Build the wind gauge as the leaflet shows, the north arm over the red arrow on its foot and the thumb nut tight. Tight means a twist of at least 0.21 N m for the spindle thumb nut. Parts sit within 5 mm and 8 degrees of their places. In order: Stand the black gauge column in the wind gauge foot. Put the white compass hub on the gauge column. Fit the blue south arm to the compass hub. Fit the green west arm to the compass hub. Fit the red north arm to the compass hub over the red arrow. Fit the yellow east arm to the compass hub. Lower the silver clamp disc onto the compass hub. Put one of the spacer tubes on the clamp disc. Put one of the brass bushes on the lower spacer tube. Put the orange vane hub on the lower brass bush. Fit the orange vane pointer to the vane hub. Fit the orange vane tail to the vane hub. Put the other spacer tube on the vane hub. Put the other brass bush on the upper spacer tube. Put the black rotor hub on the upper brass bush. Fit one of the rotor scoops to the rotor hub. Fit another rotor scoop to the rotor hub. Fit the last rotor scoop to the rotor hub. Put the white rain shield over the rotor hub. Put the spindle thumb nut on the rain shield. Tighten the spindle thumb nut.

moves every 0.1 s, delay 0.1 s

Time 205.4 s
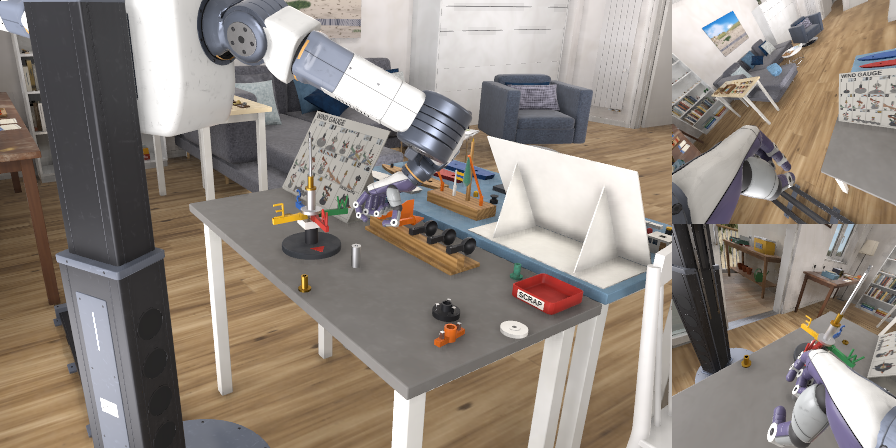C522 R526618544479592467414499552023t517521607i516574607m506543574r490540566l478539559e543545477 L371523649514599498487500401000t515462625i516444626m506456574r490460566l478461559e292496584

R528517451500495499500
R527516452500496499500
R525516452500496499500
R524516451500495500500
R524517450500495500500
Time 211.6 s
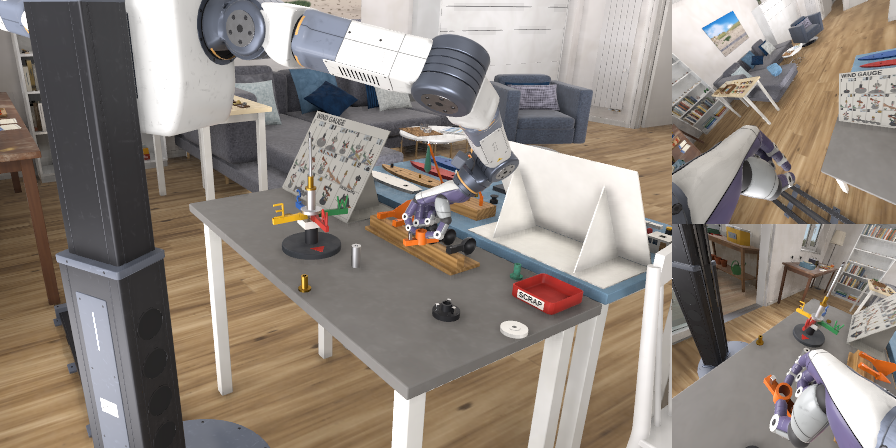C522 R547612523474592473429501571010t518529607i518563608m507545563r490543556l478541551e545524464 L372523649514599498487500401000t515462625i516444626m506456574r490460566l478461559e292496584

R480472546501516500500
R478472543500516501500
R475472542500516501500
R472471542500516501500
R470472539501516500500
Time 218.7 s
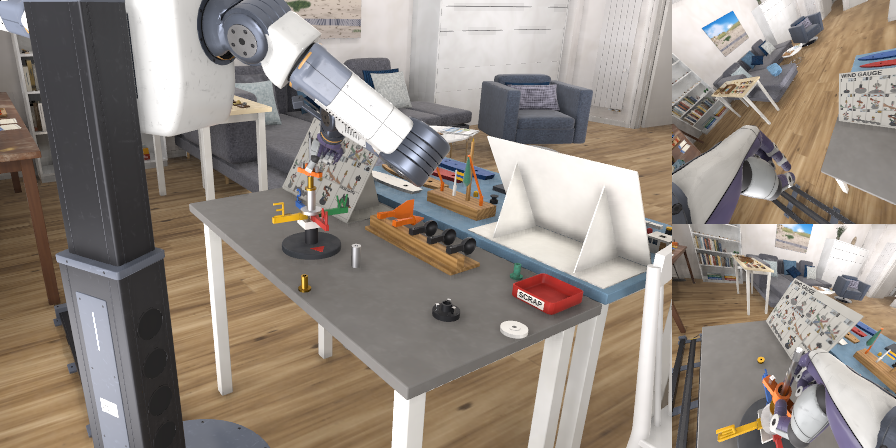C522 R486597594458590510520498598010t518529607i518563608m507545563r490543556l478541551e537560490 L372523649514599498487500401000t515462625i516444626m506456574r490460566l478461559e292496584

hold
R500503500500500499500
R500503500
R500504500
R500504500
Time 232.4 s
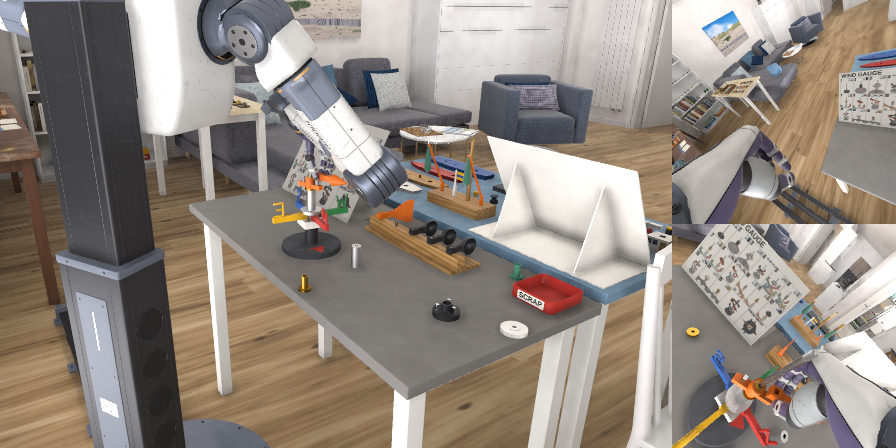C522 R492598589502600499568499573010t515534624i524560625m506558625r490543556l478541551e521576507 L371523649514599498487500401000t515462625i516444626m506456574r490460566l478461559e292496583

R500504500
hold
hold
hold
hold
hold
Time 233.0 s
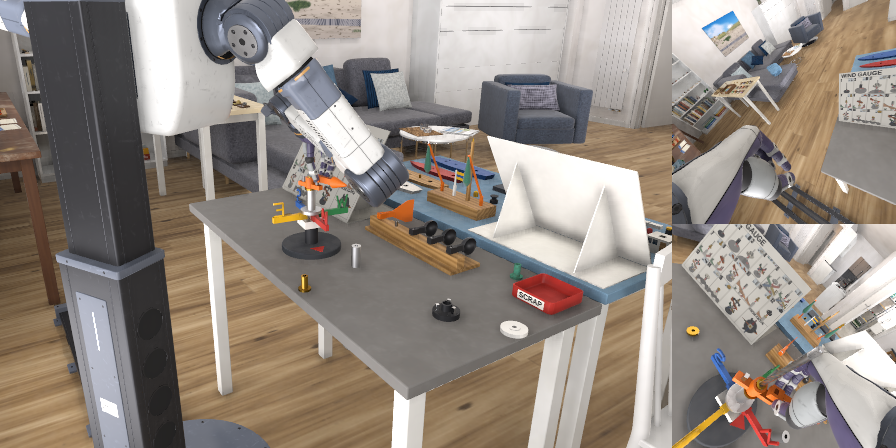C522 R492599589502600499568499573010t515534624i524560625m506558625r490543556l478541551e522575507 L372523649514599498487500401000t515462625i516444626m506456574r490460566l478461559e292495583

R500505500
R500509500
R500508500
hold
hold
hold
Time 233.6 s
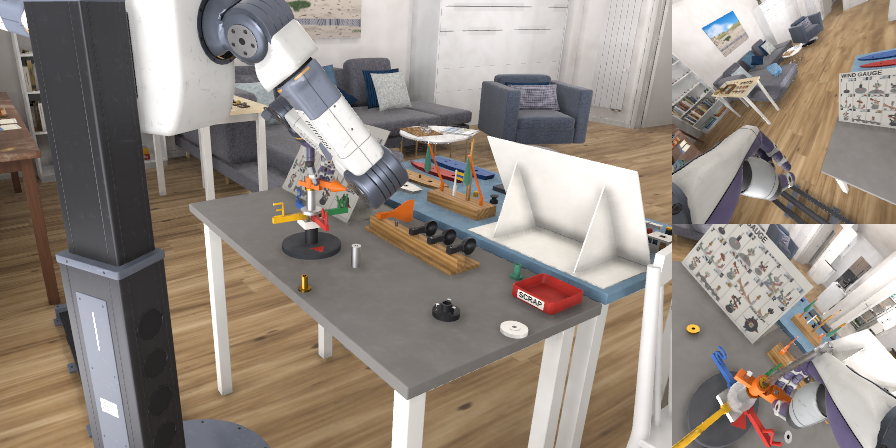C522 R492602589502600499568499573010t515534624i524560625m506558625r490543556l478541551e521576506 L372523649514599498487500401000t515462625i516444626m506456574r490460566l478461559e292495583

Rt500505498i500497499m500498499
Rt500499500i500499500m500499500
Rt500498500i500502500m500502500
Rt500496500i500505500m500504500
Rt500492500i500509500m500510500r500499502l500499502
Rt500493500i500506500m500509500r500496503l500499504
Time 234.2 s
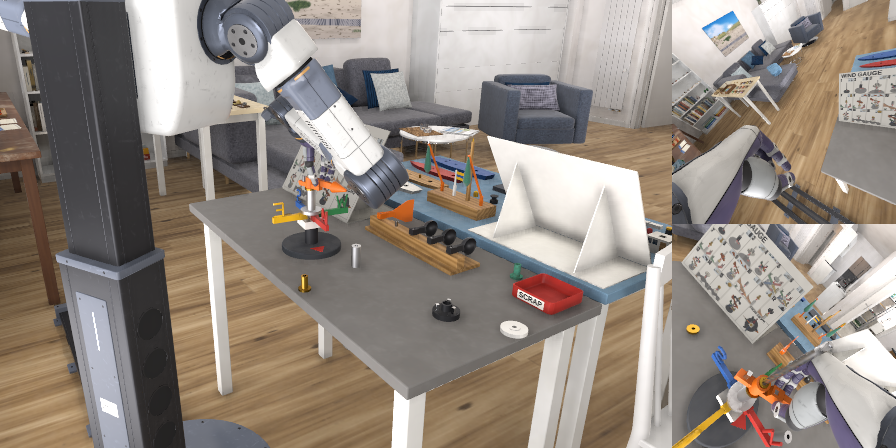C522 R492602589502600499568499573015t515531624i524562625m506560625r490543556l478541551e521576506 L372523649514599498487500401000t515462625i516444626m506456574r490460566l478461559e292495583

Rt500496500r500499505l500499503
Rr500499503l501499505
R500495500r500501505
R500487499l501499504
R502480497l500500502
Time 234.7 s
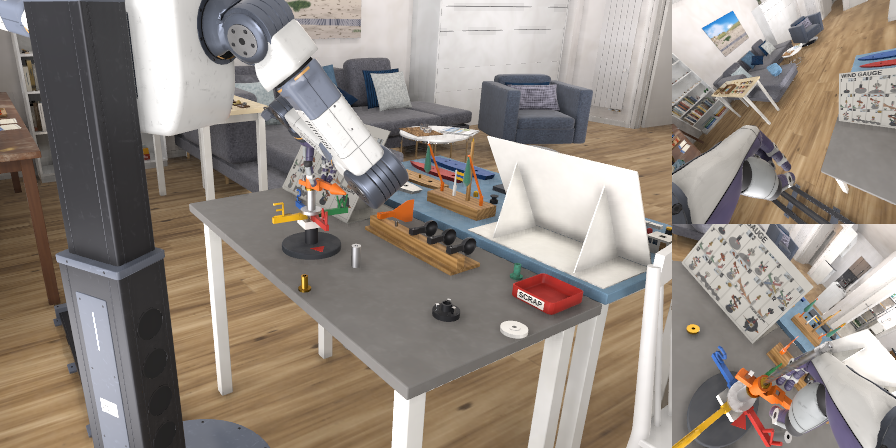C522 R492601589502600498568499573029t515525624i524568625m506569625r490541562l479540557e521576506 L372523649514599498487500401000t515462625i516444626m506456574r490460566l478461559e292495583

R505476495m501500500r500500502
R507478494l500500501
R507483494
R505489495r500499501
hold
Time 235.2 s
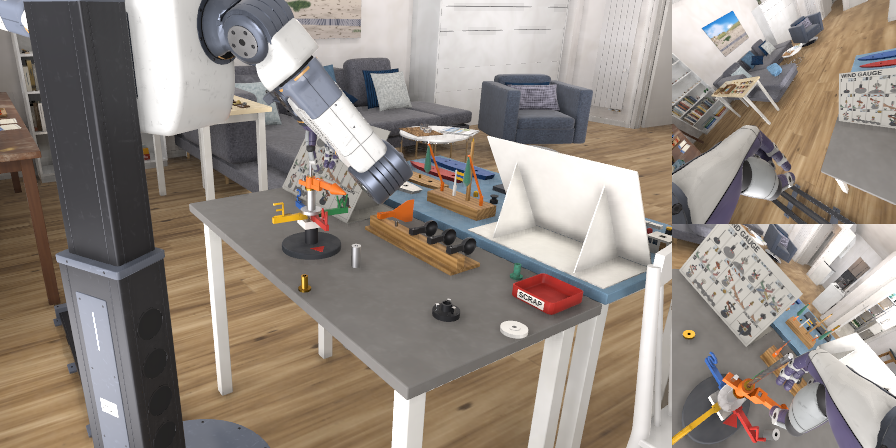C522 R494591586502600499568499573029t514525624i524568625m507569625r490541565l478539560e524573507 L372523649514599498487500401000t515462625i516444626m506456574r490460566l478461559e292495583

hold
hold
hold
R508500508500493501500t501497500i500504500m500503500
R517500517500485501500
R527501525501477501500t500497500e527475488
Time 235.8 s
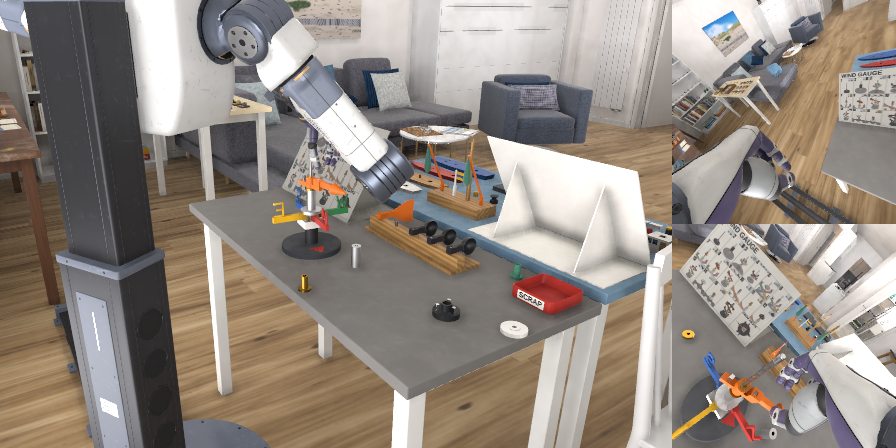C522 R495590587502600499566500575030t515524624i524569625m507569625r490540566l479539560e525572507 L371523649514599498487500401000t515462625i516444626m506456574r490460566l478461559e292495583

R531504529501472502500
R535507531501469502500
R534511531501469502500
R534517532501470502500
R534524531501471502500
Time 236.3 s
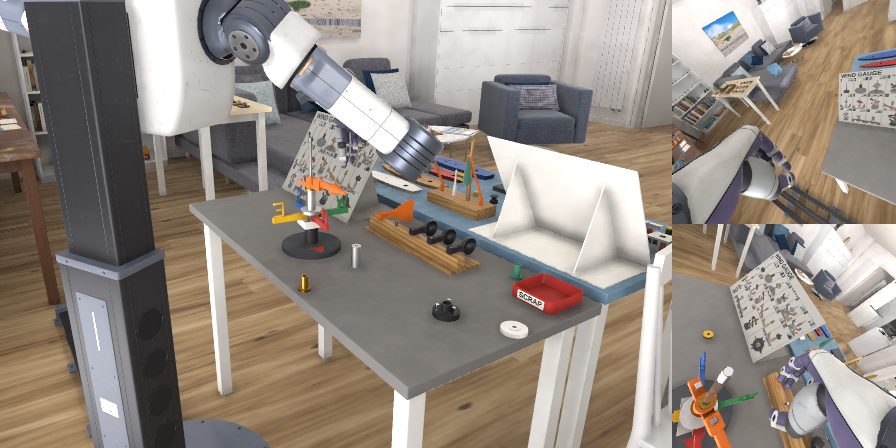C522 R511593601500600499523501597036t515521624i524572625m507572625r490540566l479539560e537560502 L372523649514599498487500401000t515462625i516444626m506456574r490460566l478461559e292496583

R534531530501472502500
R531536528502473502500
R528539527501475501500
R526540526501476501500
R525539525501478501500
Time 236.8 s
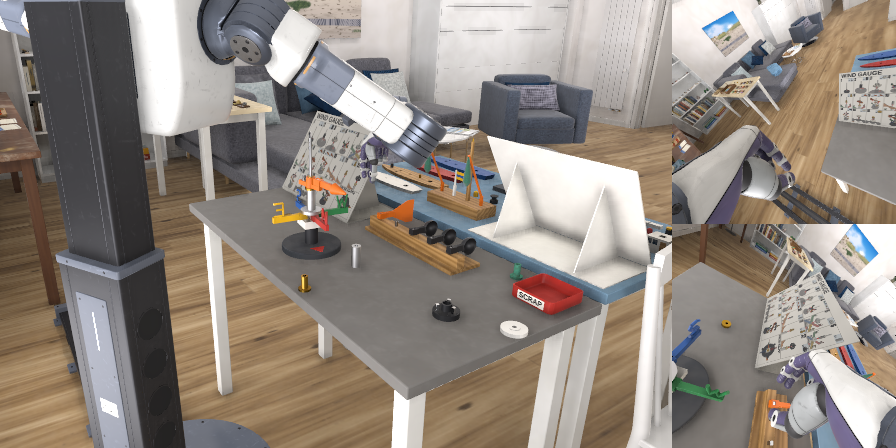C522 R526609616498600498475501597036t515521624i524572625m507572625r490540566l479539560e538557512 L372523649514599498487500401000t515462625i516444626m506456574r490460566l478461559e292496584

R523537522500480500500
R517527517500485500500
R512518511500490500500
R506509505
R502503501501498499500
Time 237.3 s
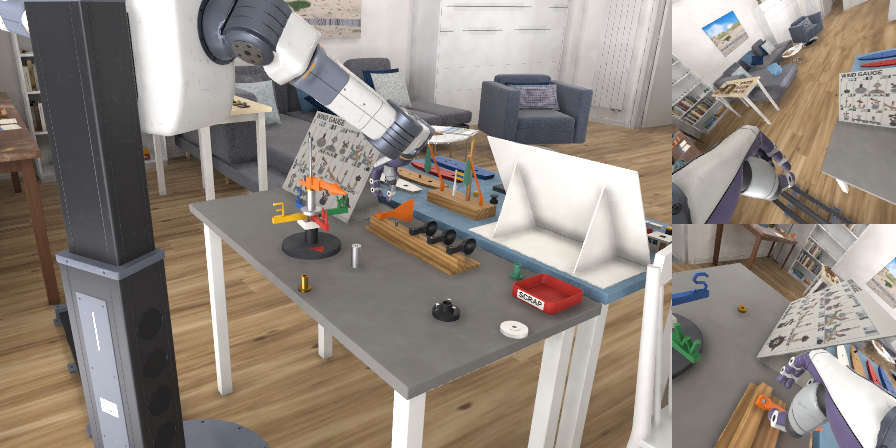C522 R536624626496600497447500585036t515521624i524572625m507572625r490540566l479539560e530558533 L372523650514599498487500401000t515462625i516444626m506456574r490460566l478461559e292496584

hold
hold
hold
hold
hold
hold
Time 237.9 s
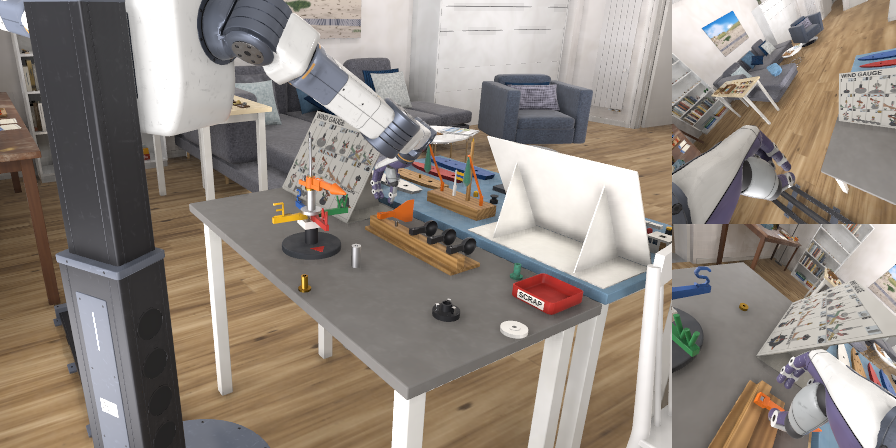C522 R537625626497600498446500584036t515521624i524572625m507572625r490540566l479539560e530558534 L372523649514599498487500401000t515462625i516444626m506456574r490460566l478461559e292496583

R499510499499501500500
R499519499
R499525499
R500522501
R500519501
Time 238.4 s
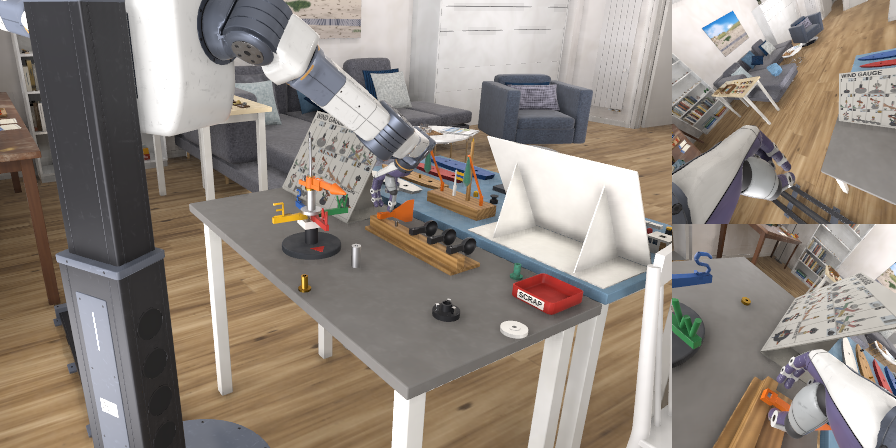C522 R537633626497600497446501584036t515521624i524572625m507572625r490540566l479539560e527560536 L372523649514599498487500401000t515462625i516444626m506456574r490460566l478461559e292496583

R500514501
R500507500
hold
hold
hold
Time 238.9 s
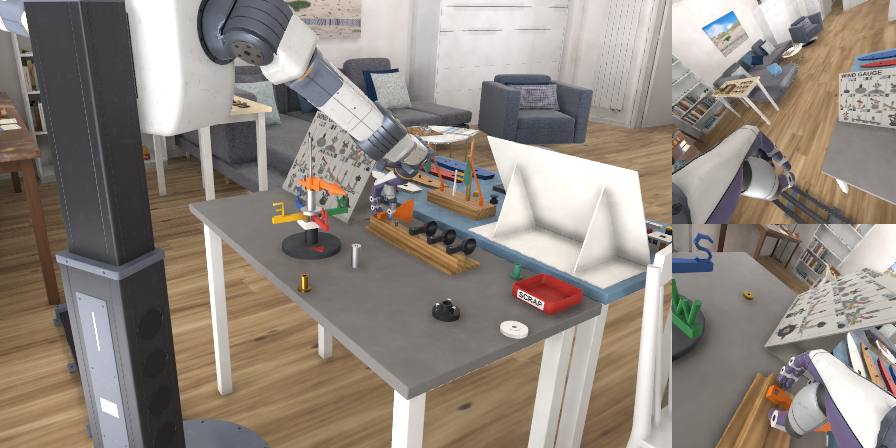C522 R536637626497600497446501584036t515521624i524572625m507572625r490540566l479539560e524561539 L372523649514599498487500401000t515462625i516444626m506456574r490460566l478461559e292496584

R500501500
hold
hold
Rt500506500i500495500m500495500
hold
Rt500506500i500495500m500495500
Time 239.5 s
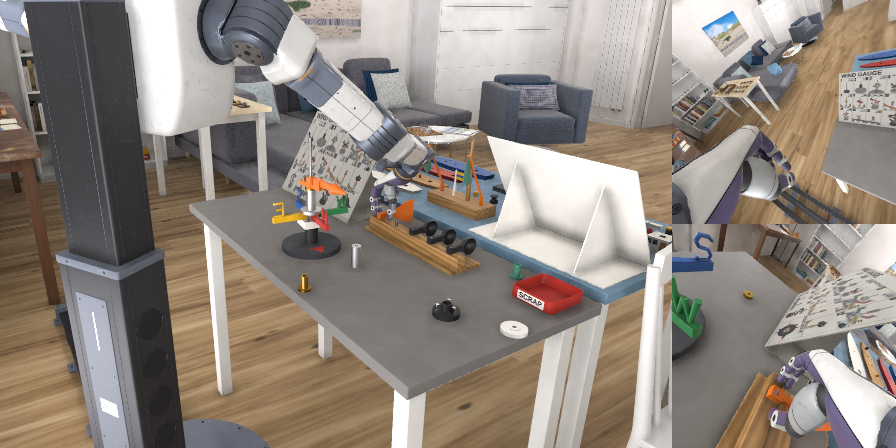C522 R536637626497600497446501584034t515522624i524571626m507571625r490540566l479539560e524561539 L372523649514599498487500401000t515462625i516444626m506456574r490460566l478461559e292496584

Rt500505500i500494500m500495500
Rt500504500i500495500m500495500
Rt500504500i500494500m500495500
Rt500504500i500494500m500495500
Rt500504500i500494500m500495500
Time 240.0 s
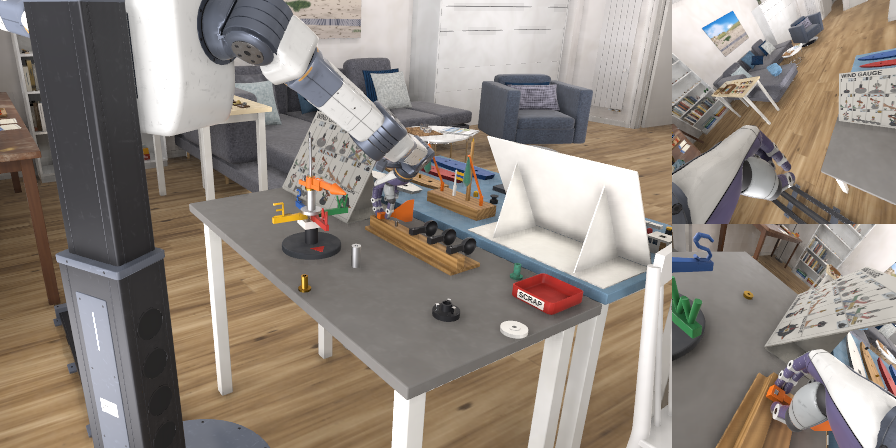C522 R536637626497600497446501584017t515531624i524562626m507562625r490540566l479539560e524561539 L371523649514599498487500401000t515462625i516444626m506456574r490460566l478461559e292496583

Rt500500499i500499500m500495500
Rt500499500m500494500
Rt500505499i499495499m499498499
Rt501511498i499493498m499498498r500500498l500500498
Rt501514497i499492498m499497498r500500497l501500497
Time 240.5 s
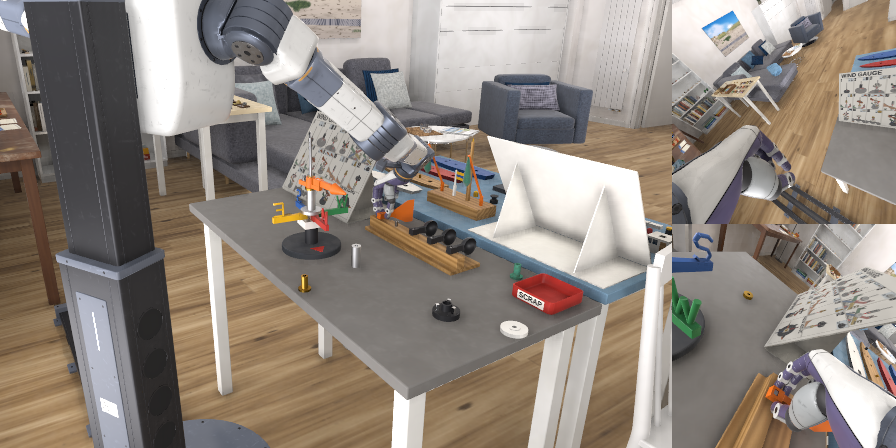C522 R536637626497600497446501584012t515531625i524559626m507557626r490540566l479539560e524561539 L371523649514599498487500401000t515462625i516444626m506456574r490460566l478461559e292496583

Rt501512497m500496498r500500497
Rm500495498r500500497l501501497
R500498500i498492497r500500497
R500491499r500500497l500500498
R500483499r500500497l500500498
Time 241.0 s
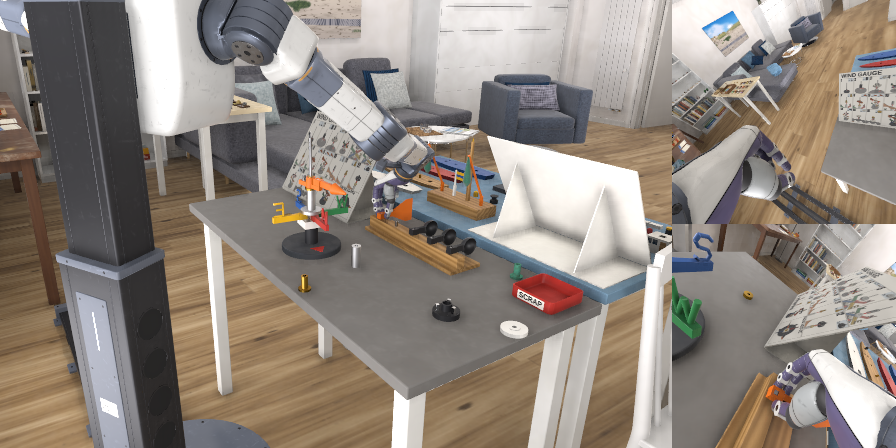C522 R536637626497600497446501584010t515533625i524559626m506557625r490540561l479540556e524561539 L371523649514599498487500401000t515462625i516444626m506456574r490460566l478461559e292496583

R501480499
R501482499r500501497l500501498
R500488500
hold
Rr499501499l500501498
